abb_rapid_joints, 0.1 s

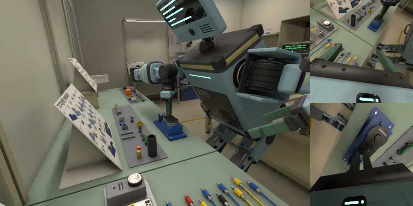R joints 119 21 -84 131 -89 97 -28, 320 -47 87, 0 -1 -100, 67 74 0, 11. L joints 135 127 -88 128 140 -78 -64, 274 405 195, 34 -75 -58, -91 -41 0, 110. Torso joints 330. Base. Camera 631 651 368, -31 -91 -28, -94 34 -6
T_ROB_R: MoveAbsJ [118.8,20.7,-83.7,131.3,-89.0,96.5,-27.6], vmax, fine, tool0;
T_ROB_R: g_MoveTo 10.9;
T_ROB_L: MoveAbsJ [134.7,126.8,-88.4,127.9,140.2,-78.2,-64.1], vmax, fine, tool0;
T_ROB_L: g_MoveTo 110.0;
Set_torso [330.3];
Set_base [0.0,0.0,0.0];

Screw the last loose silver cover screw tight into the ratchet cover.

T_ROB_R: MoveAbsJ [118.5,20.8,-84.0,131.4,-89.6,96.4,-27.5], vmax, fine, tool0;
